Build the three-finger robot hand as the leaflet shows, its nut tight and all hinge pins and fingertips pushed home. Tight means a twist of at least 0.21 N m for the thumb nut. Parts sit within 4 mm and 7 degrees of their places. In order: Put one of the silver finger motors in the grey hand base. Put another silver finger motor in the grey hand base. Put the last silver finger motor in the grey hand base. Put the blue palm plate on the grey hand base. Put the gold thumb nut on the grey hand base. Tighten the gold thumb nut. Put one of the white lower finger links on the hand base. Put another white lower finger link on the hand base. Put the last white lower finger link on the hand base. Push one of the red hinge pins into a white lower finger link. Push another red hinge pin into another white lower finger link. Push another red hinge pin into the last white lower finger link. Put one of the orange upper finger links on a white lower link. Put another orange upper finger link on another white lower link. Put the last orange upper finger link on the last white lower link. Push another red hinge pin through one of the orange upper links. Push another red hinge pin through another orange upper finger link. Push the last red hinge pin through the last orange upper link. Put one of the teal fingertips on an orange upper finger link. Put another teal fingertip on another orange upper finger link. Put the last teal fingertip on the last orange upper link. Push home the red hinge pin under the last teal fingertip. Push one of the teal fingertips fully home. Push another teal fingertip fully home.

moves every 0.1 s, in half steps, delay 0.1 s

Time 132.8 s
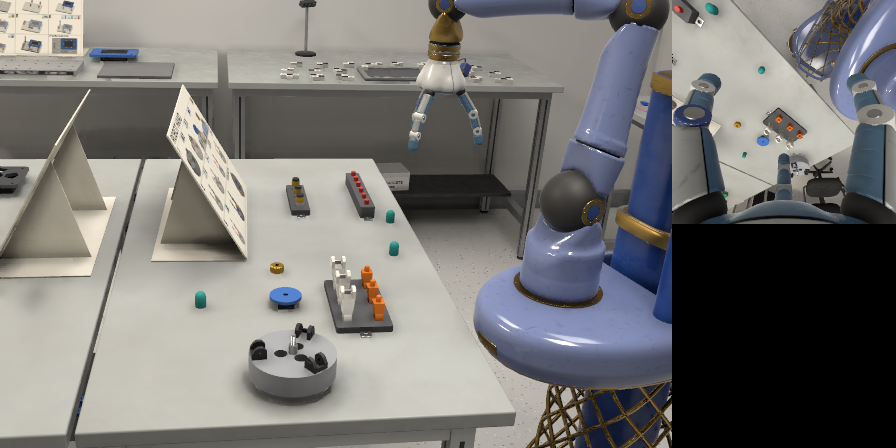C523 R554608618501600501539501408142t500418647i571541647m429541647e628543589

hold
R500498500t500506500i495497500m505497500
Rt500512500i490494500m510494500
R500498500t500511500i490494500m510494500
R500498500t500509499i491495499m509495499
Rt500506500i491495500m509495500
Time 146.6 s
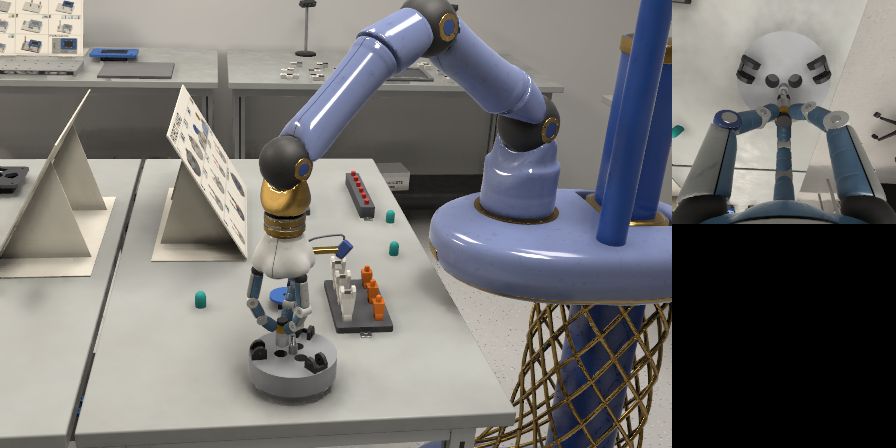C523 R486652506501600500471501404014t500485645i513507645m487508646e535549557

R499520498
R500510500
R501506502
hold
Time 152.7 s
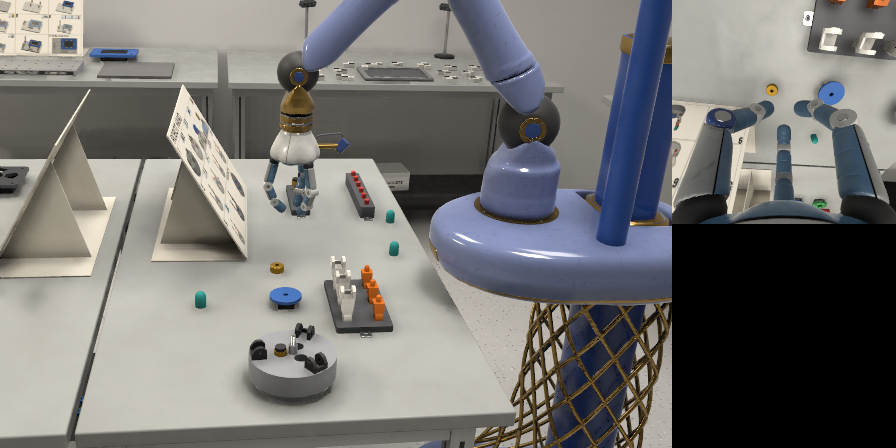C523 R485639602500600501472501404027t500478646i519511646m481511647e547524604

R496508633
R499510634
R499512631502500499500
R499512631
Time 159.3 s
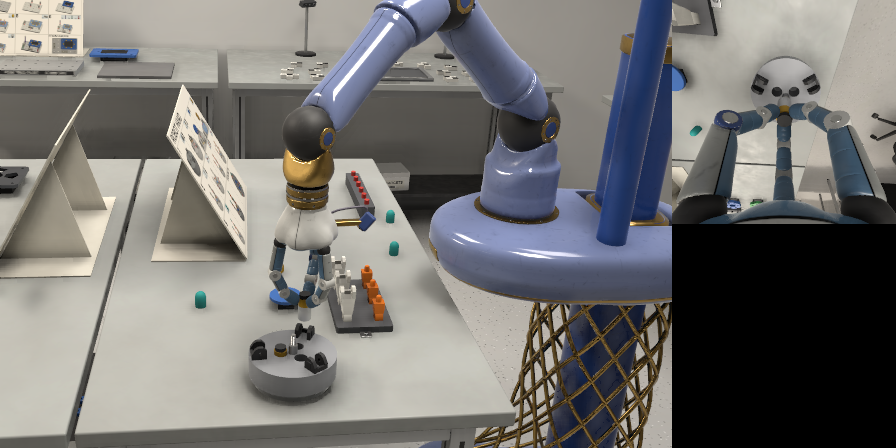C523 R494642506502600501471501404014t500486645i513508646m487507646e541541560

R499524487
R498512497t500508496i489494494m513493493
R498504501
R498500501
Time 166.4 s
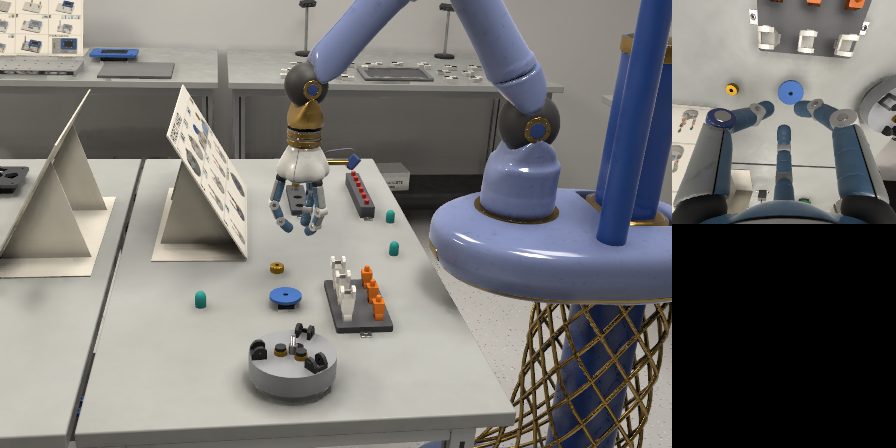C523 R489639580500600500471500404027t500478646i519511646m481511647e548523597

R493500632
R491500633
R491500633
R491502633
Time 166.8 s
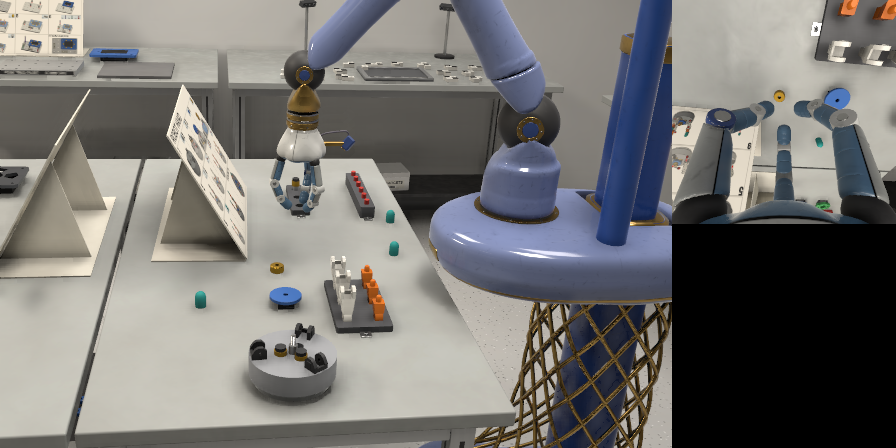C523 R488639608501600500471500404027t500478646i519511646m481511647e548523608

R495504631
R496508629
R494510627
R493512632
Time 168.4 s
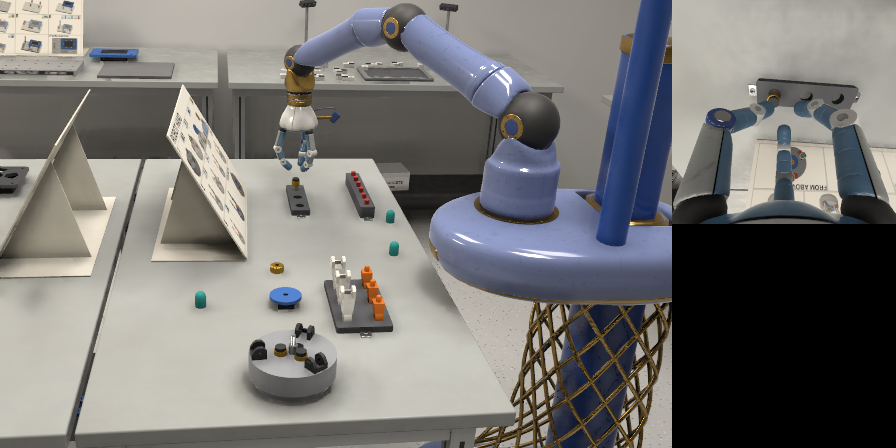C523 R483659709502600499471500404027t500478646i519511646m481511647e537568658

R495546510
R494536501
R497522499
R499510498
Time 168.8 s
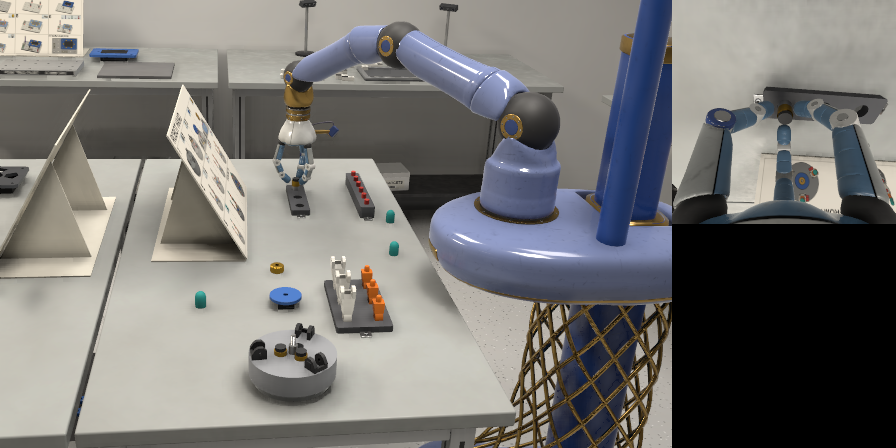C523 R482666711501600500471500404027t500478646i519511646m481511647e535574659

hold
hold
hold
Rt500504500i497498500m505497499
hold
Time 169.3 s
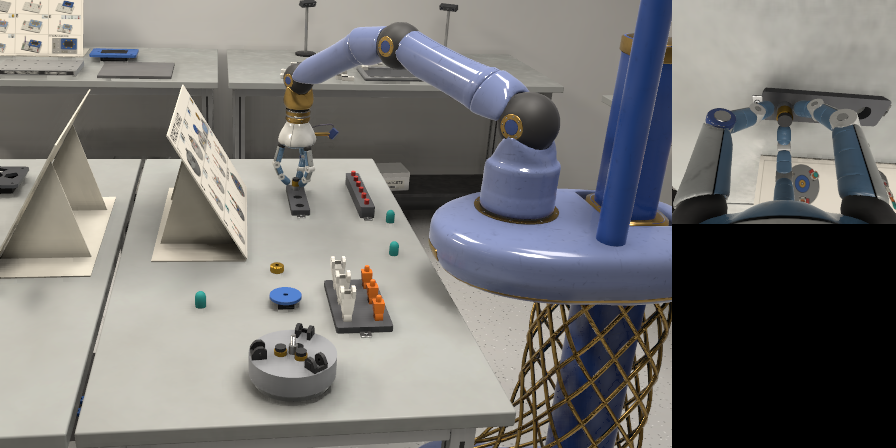C523 R482667710501600500471500404026t500479646i518511646m482511647e535574659

Ri496498501m505497500
R500500500t500504500i496498500m504498500
Rt500504500i496497500m504498500
Ri499499500m501500500
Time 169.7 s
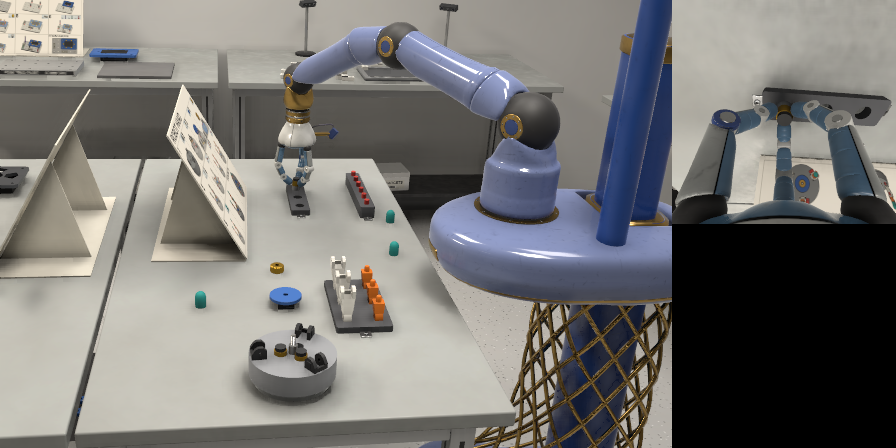C523 R482667710501600500471500404017t500484646i515509647m486508647e535574659

R500490500t500504498i493496496m507496496
R500470500t500509495i485492491m514491491
R500452493t500513492i480488487m520488487
R501440478i482489489
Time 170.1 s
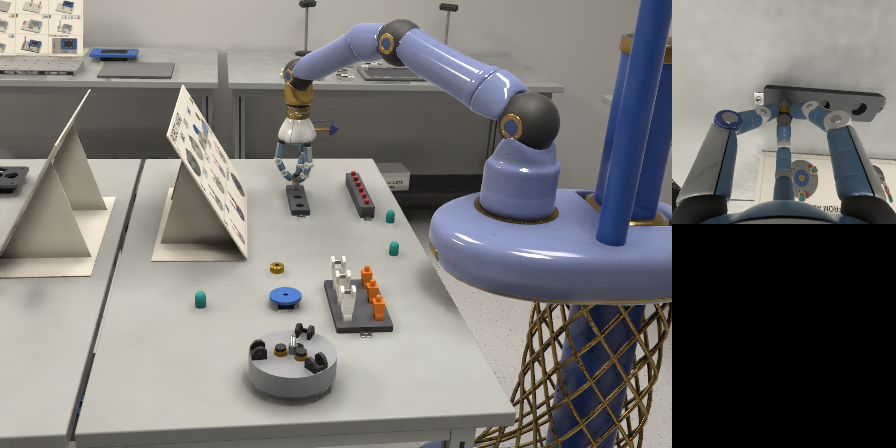C523 R482662710501600500471500404014t500485646i513508646m487507646e536571659

R502438452m519491489
R501438420
R502444394
R504454379
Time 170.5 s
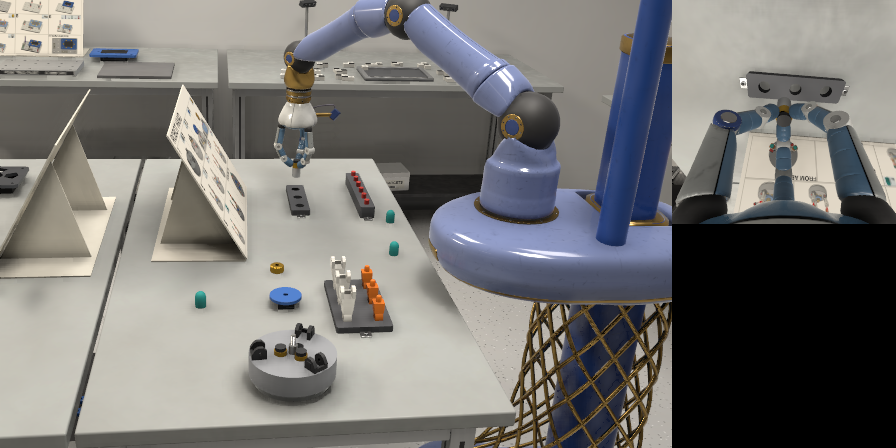C523 R483649695500600501471501404014t500485645i513508646m487507646e539552650

R506464373
R507468372
R508472369
R507478368
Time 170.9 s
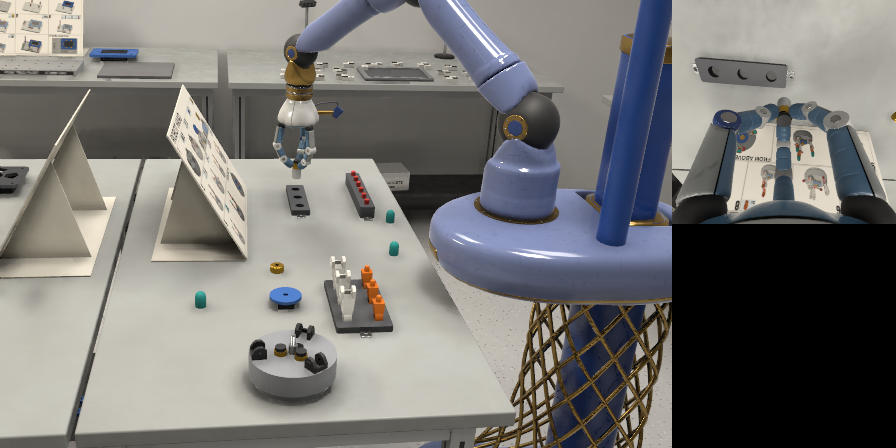C523 R484643669500600501471501404014t500485645i513508646m487507646e543536635

R506482370
R506482370
R508482369
R506482370
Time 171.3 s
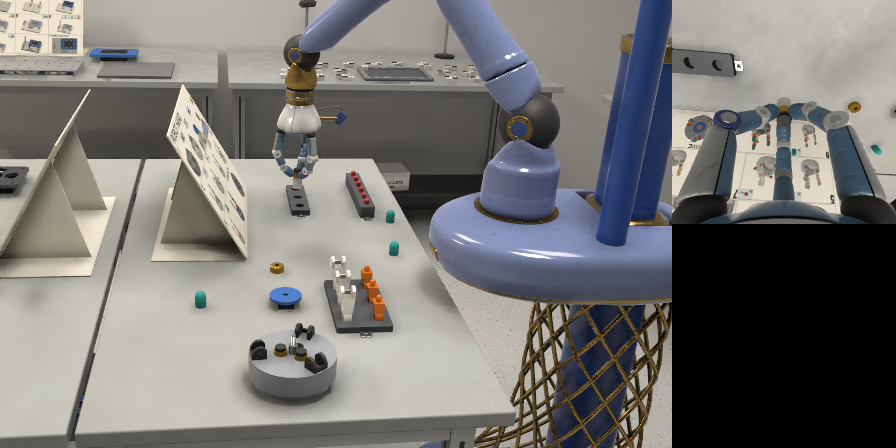C523 R486639642500600501471501404014t500485645i513508646m487507646e546528621

R503482370
R504486367
R504490367
R504492367
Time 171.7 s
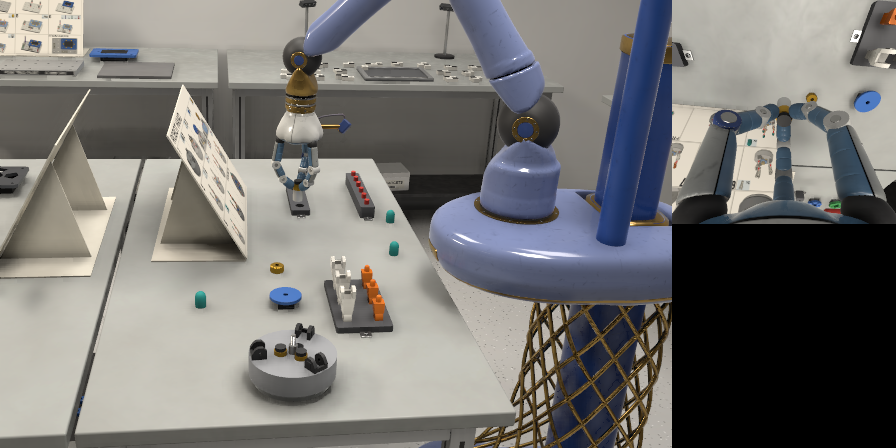C523 R487636614501600501471501404014t500485645i513508646m487507646e549523610

R505492364
R506492370
R507492372
R507494372
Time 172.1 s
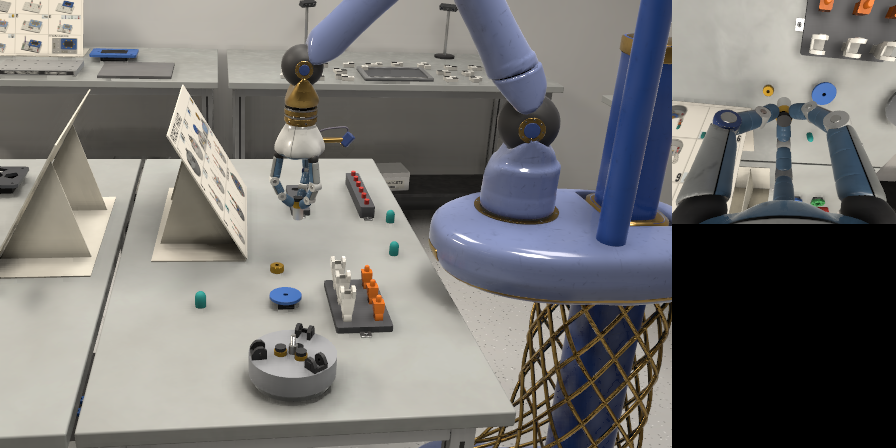C523 R488634587501600501471501404014t500485645i513508646m487507646e550522600

R506498370
R505500369
R504502367
R505502369
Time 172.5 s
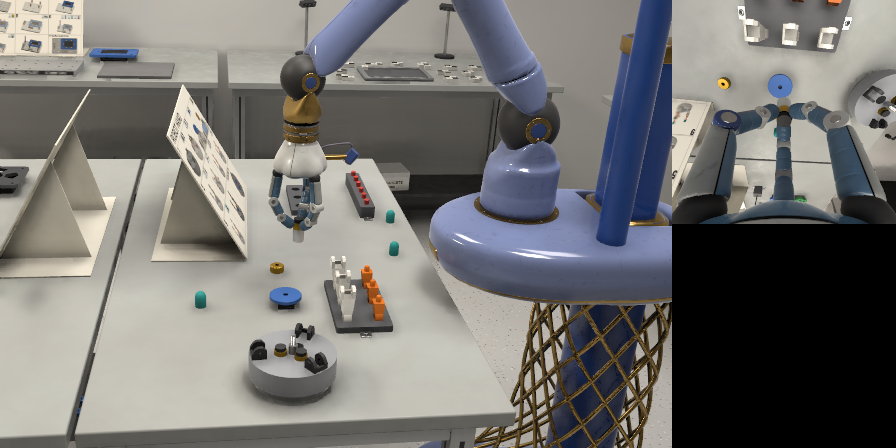C523 R489634559501600501471501404014t500485645i513507646m487507646e547524589

R506504370
R508508369
R507514375e482532431
R504518379
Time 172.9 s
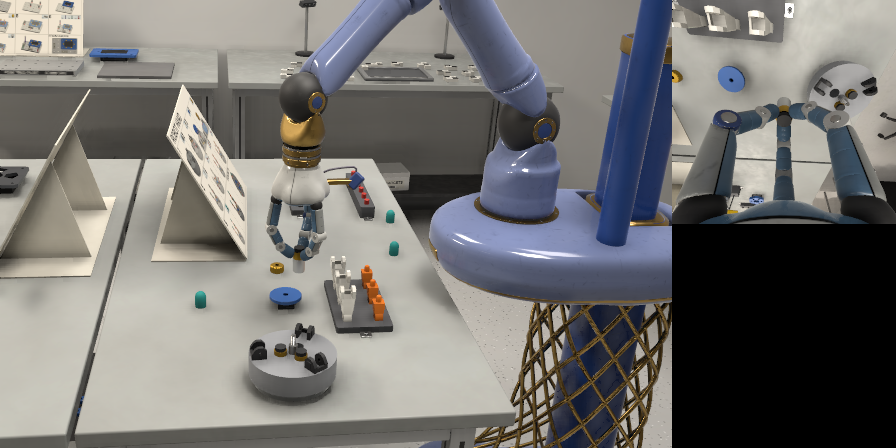C523 R491636532501600501471501404014t500485645i513507646m487507646e543530576

R502522391
R502526415
R502530441
R501532467
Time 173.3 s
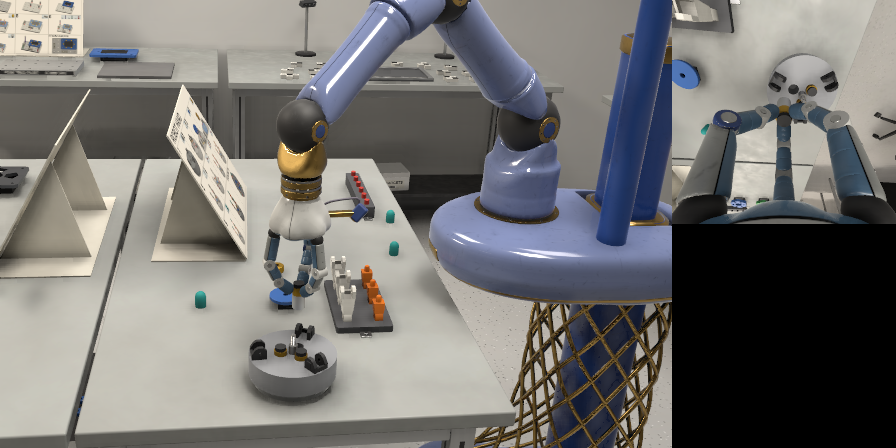C523 R491642513501600501471501404014t500485645i513507646m487507646e540538565

R500526488
R499514498
R501504502500500500500
hold
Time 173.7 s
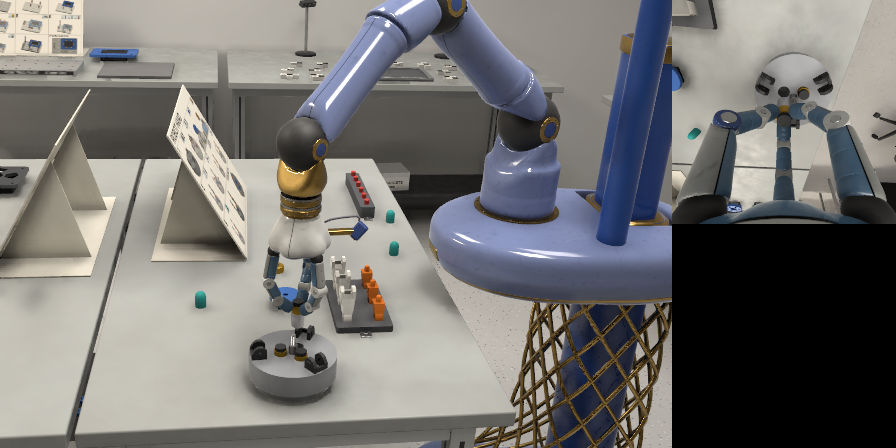C523 R491645512501600500471501404014t500485645i513507646m487507646e539541563

hold
R498498501
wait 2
Ri483491490m519491489
R501508502
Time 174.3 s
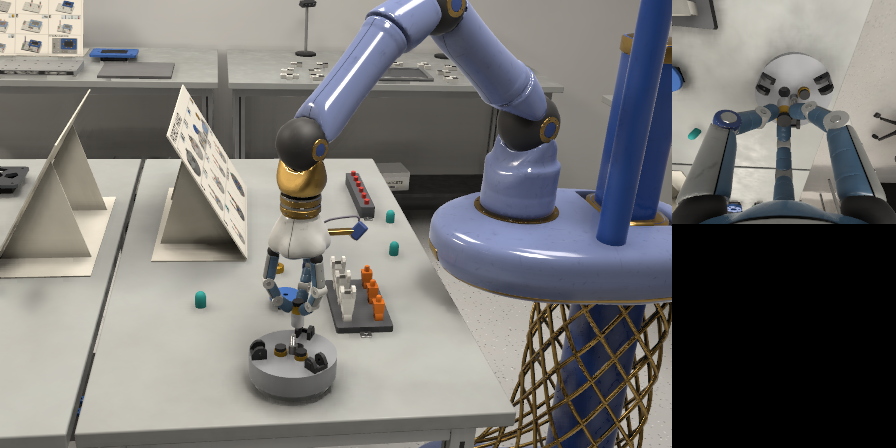C523 R491645512501600500471501404014t500485645i513507646m487507646e538541563

R501524502
R501534502498500501500
R500538500
R500532500
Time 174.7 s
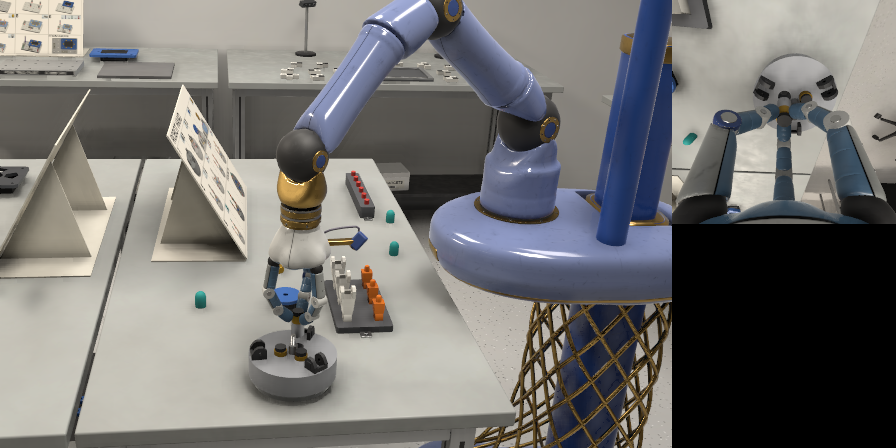C523 R491652512501600500471500404014t500485645i513508646m487507646e537543562

R502522499
R502514499
R500508500
R498504501
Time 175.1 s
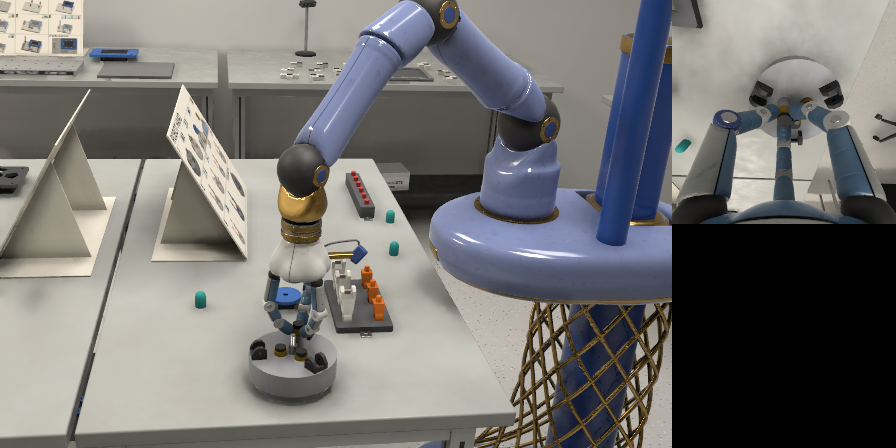C523 R491655512501600500471500404014t500485645i513508646m487507646e536545561

hold
R501500502
hold
hold
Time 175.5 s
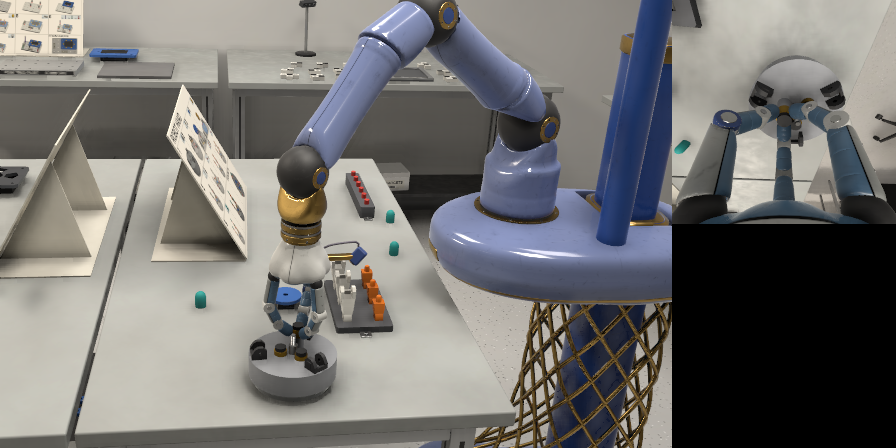C523 R491656512501600500471500404014t500485645i513508646m487507646e536545561

hold
R500508500
R500518500
R500522500
R500520500
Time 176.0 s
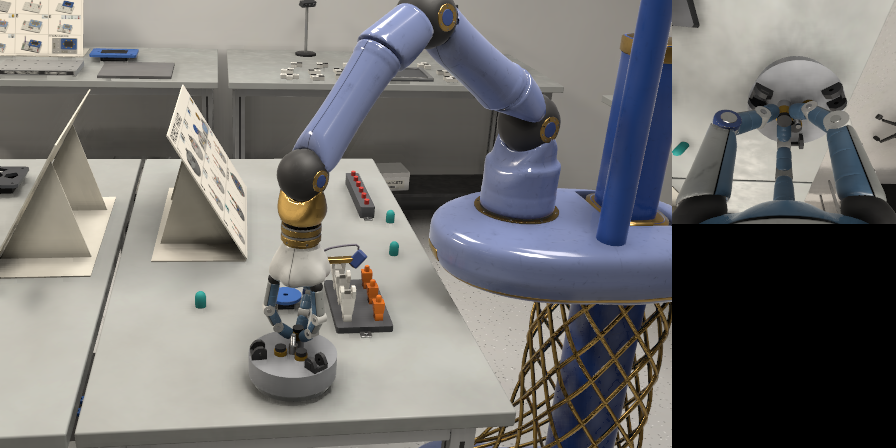C523 R491658512501600500471500404014t500485645i513508646m487507646e535546560

R500512500
R500506500
hold
hold
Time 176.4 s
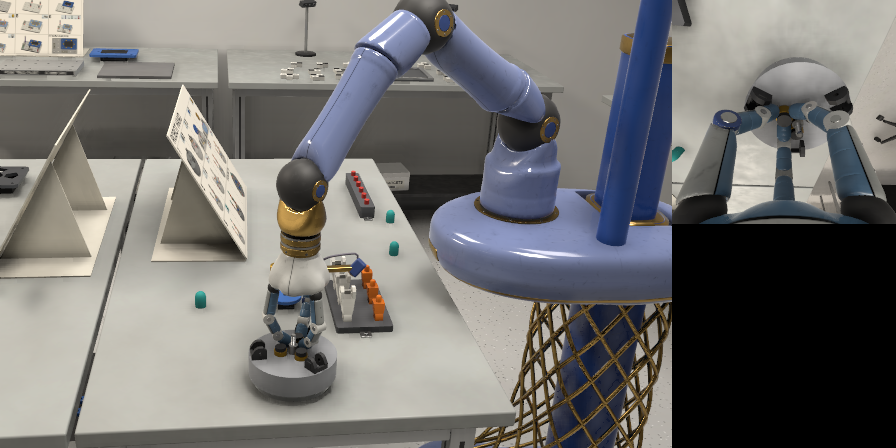C523 R491661512501600500471500404014t500485645i513508646m487507646e534548560

R500500500
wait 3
R500500500t500506497i491496496m510495495
Rt500501500i499500500m501500500
Rt500499500i501500500m499500500
Rt500498500i501501500m499501500
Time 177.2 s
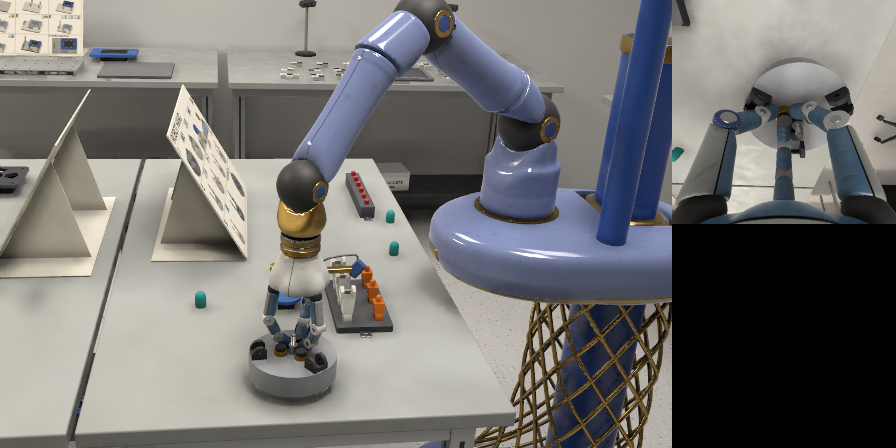C523 R491661512501600500471500404016t500484646i514508646m486508646e534548560

Ri501500499
Rm500500499
hold
hold
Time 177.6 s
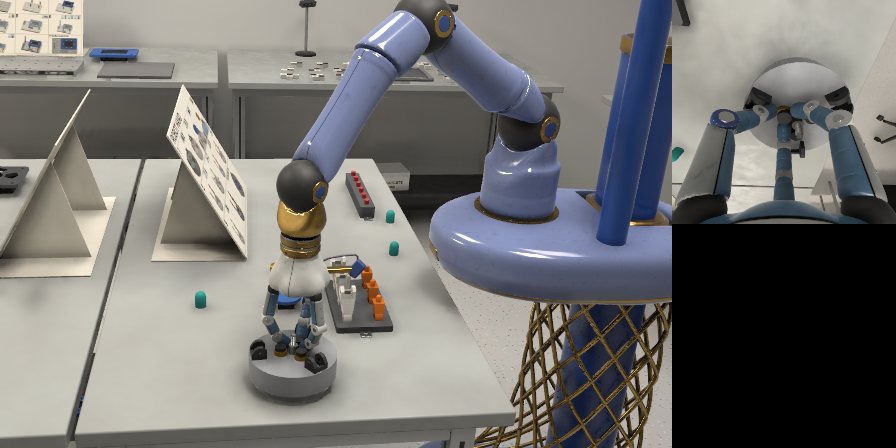C523 R491661512501600500471500404018t500483645i515508646m486508646e534548560

R501484502t500494500i505503500m494503500
R500468507501502502500t500487501i510506501m489506501
R498460524500506500500t500482501i515509501m484509501
R495464545500514500500t500481501i517510501m483510501
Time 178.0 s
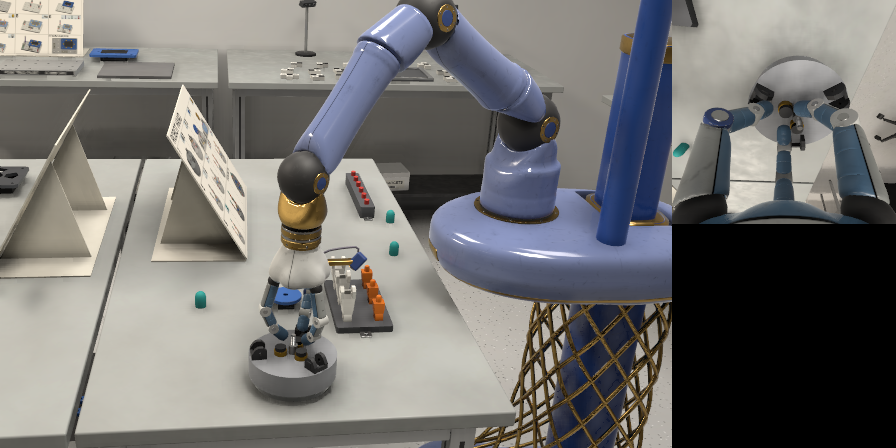C523 R491656514500600500469500405039t500471646i523513646m476513647e536544562

R490472569500526500500t500484500i515509500m485509500
R489480591502538499500t500490500i510506500m490506500
R487490606501548497500
R484498617500554500500
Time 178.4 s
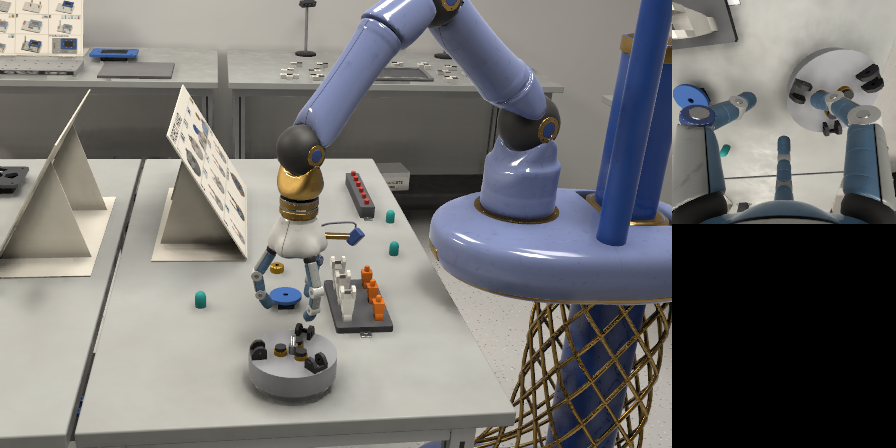C523 R488652531500600500446500416072t500456646i538522647m462522647e538537570

R484508621500558500500
R485516619502558499500
R484526610501554497500
R488534596502546499500
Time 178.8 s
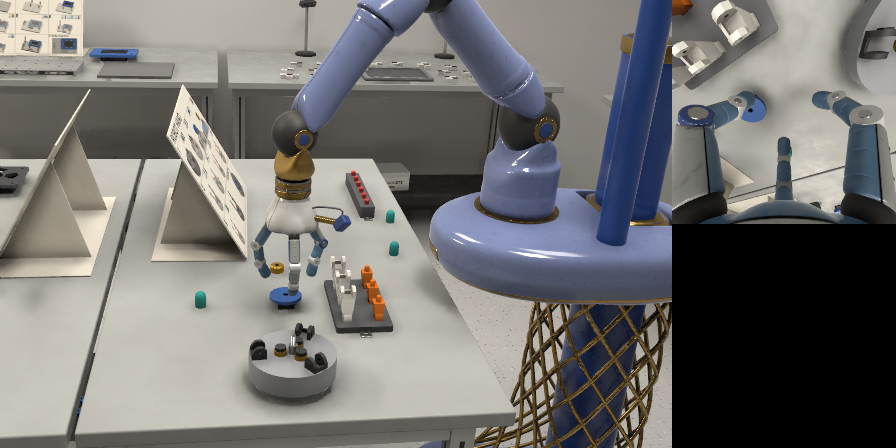C523 R484655556501600499417500444073t500455646i538522647m462522647e537534579

R491540575502534499500
R494542552500522500500
R495538531500512500500
R498530513
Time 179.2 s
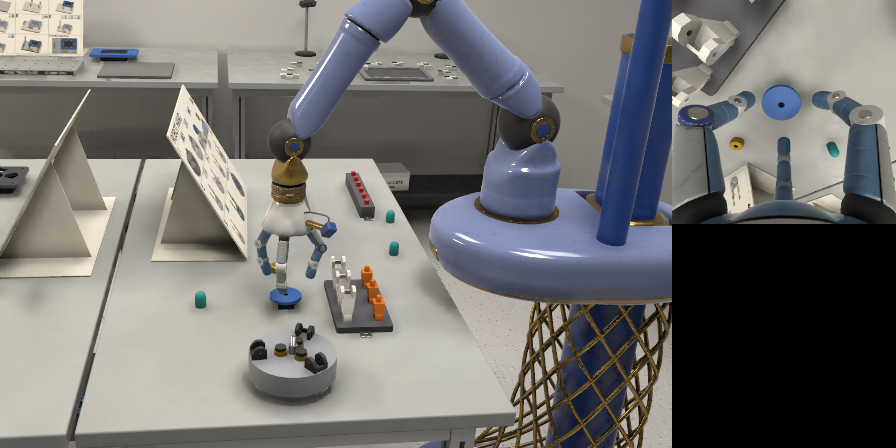C523 R482663568501600499408501461073t500455646i538522647m462522647e532538583

R501518502
R500508500
hold
hold
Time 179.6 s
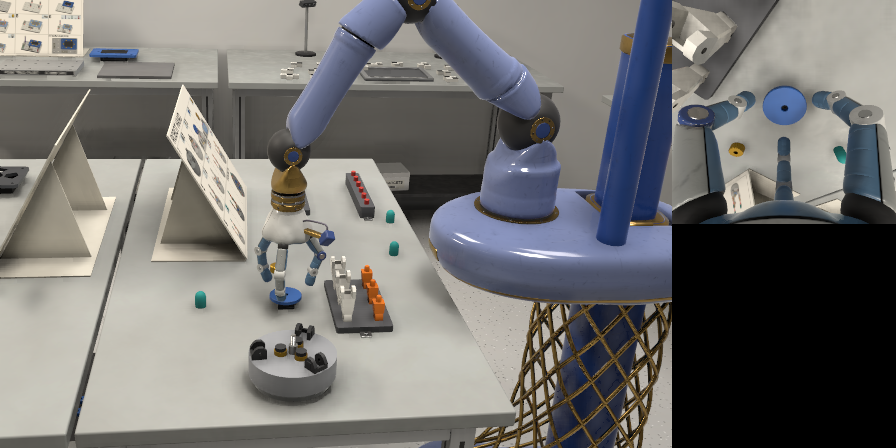C523 R482666568501600499408501461073t500455646i538522647m462522647e531539582

hold
R500510500
R500522500
R500526500
R499520498
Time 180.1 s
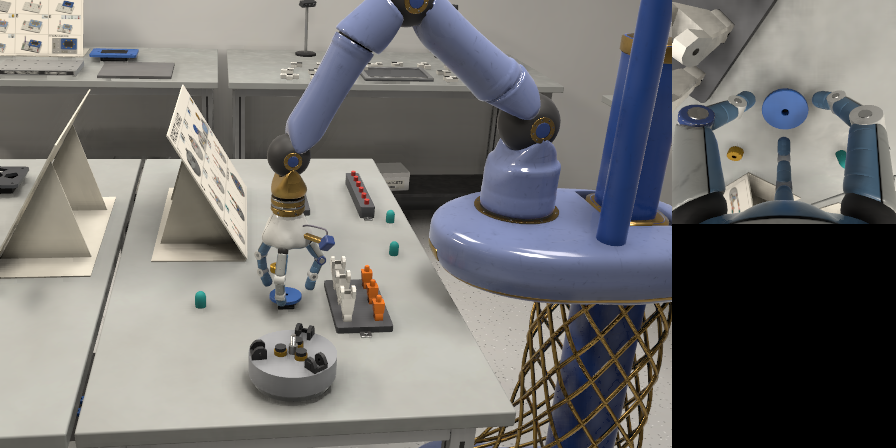C523 R482669568501600499408501461073t500455646i538522647m462522647e529541582

R500512500
R500506500
hold
hold
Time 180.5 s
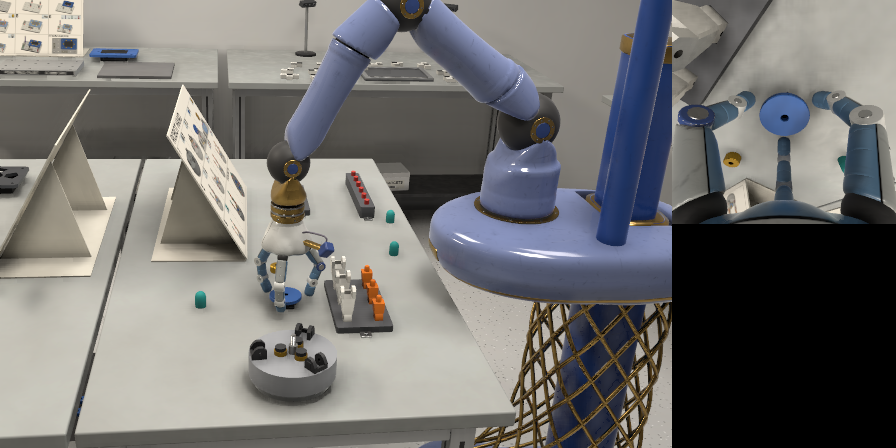C523 R482671568501600499408501461073t500455646i538522647m462522647e528543581

hold
Rt500505500i495497500m505497500
Rt500511500i490494500m510494500
Rt500512500i490494500m511494500
Rt500502499i497498499m504498499
Rt500509498i488493496m512493496
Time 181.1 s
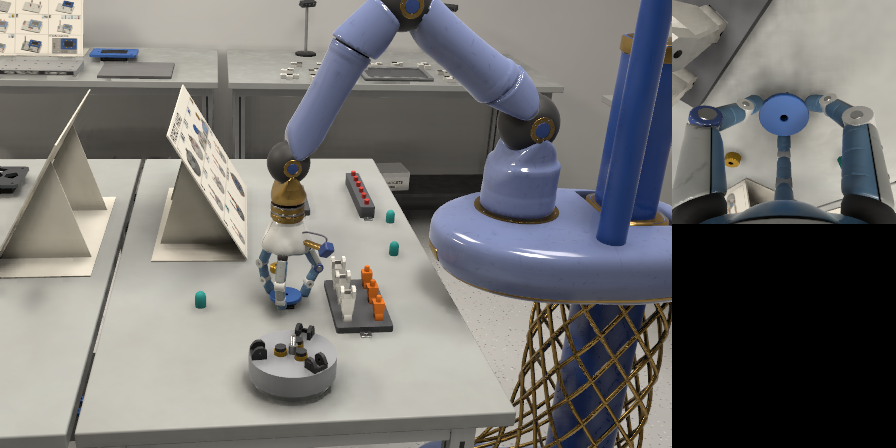C523 R482671568501600499408501461055t500465647i531518647m469518647e528543581

Rt500517494i478488491m521488491
Rt500523492i472484487m527484487
hold
R500490500i474485488
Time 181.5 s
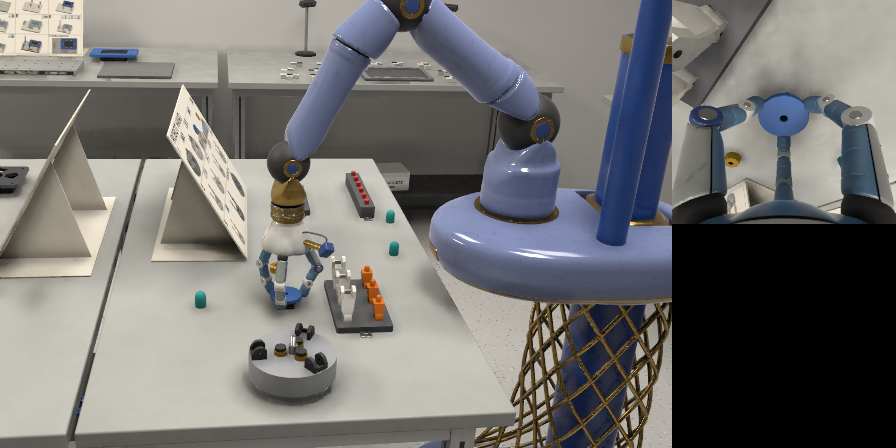C523 R482671568501600499408501461051t500466646i529517646m471516646e528543581

R500472500
R501450490
R504430472500504500500
R507424442500506500500
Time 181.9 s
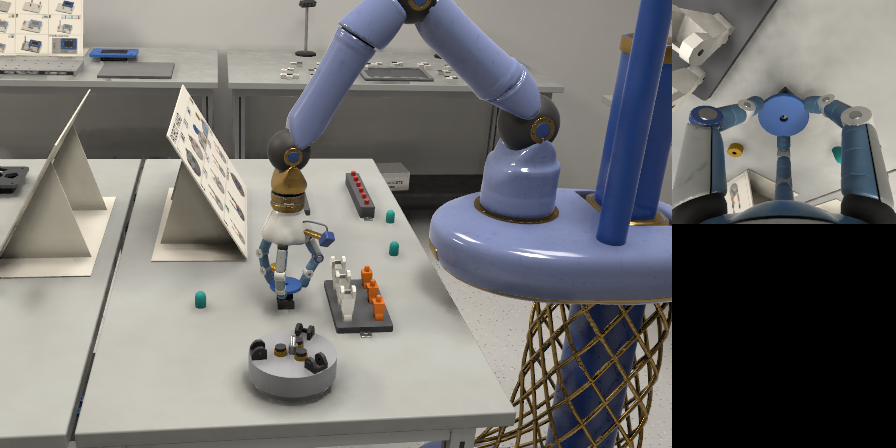C523 R482662566500600499408500462051t500466646i529517646m471516646e533537581

R511428414500508500500
R512440395502510499500
R511454386502510499500
R509468383500510500500
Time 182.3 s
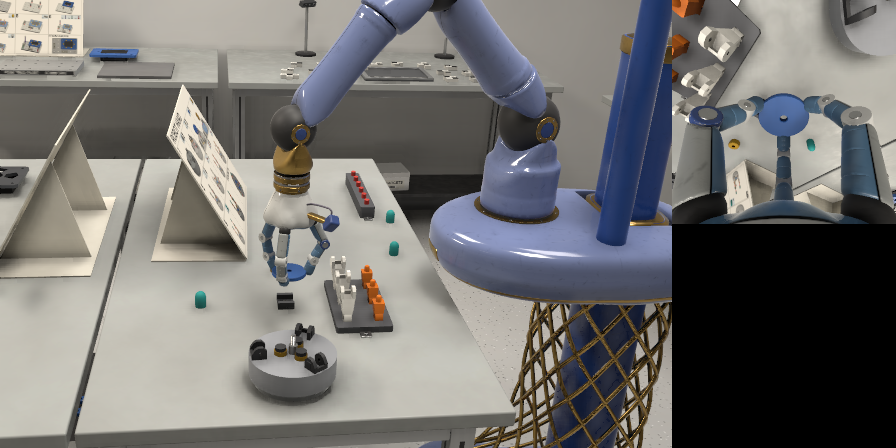C523 R485649546500600500405500468051t500466646i529517646m471516646e541533572

R509478378499510498500m527486488
R511488382499510498500
R510496384498510501500
R510506396498508501500
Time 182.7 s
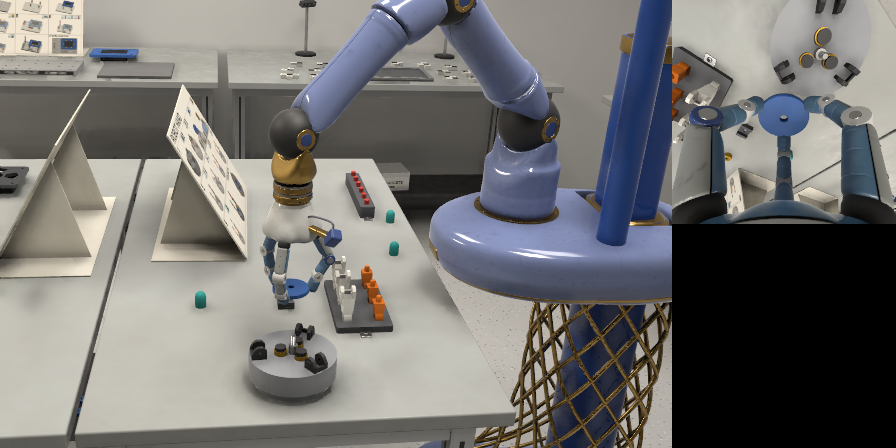C523 R487646521501600500403501475051t500466646i529517646m471517646e543538561

R508518416
R505528446498502501500
R502530473
R501524490
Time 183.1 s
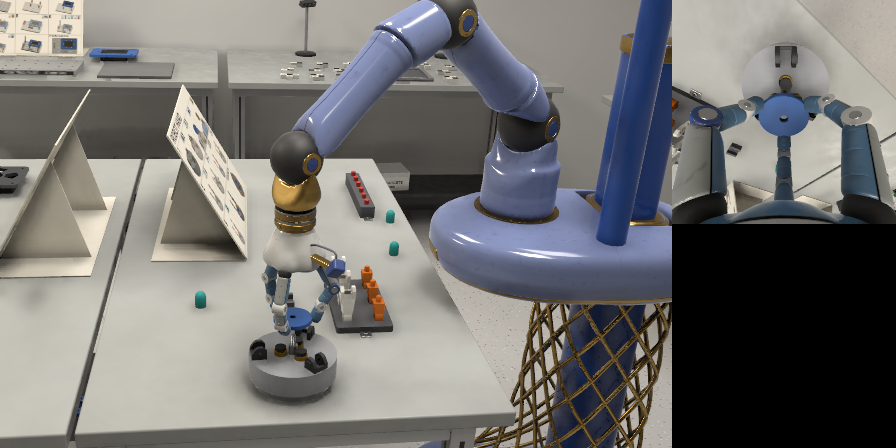C523 R488651508501600500403501477051t500466646i529516646m471517646e542545553

R501512497
hold
hold
R500500500
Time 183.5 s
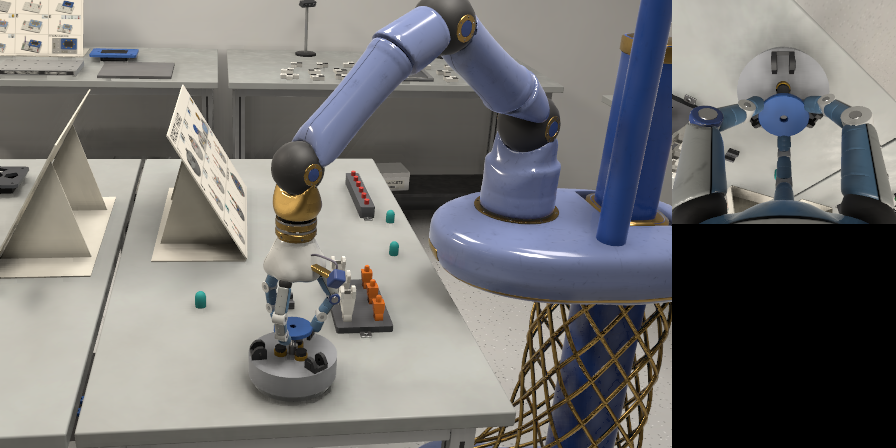C523 R488653508500600499403500477051t500466646i529516646m471517646e541546553

hold
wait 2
R500512500
R500524500
R500528500499500498500
